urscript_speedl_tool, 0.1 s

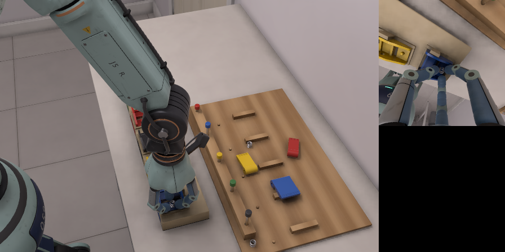R -36 740 490, 0 100 0, 28 0 -96, 14, tips 0 -15 147, 13 8 146, -13 7 146. Base. Camera 794, 0 73 69, 100 0 0

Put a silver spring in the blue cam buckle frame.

speedl(in_tool([0.000, 0.000, -0.030, 0.00, 0.00, 0.00]), a=5)
rq_move(228)
set_thumb([0.000, 0.000, 0.000])
set_index([0.000, 0.000, 0.000])
set_middle([0.000, 0.000, 0.000])
set_base([0.000, 0.000, 0.00])
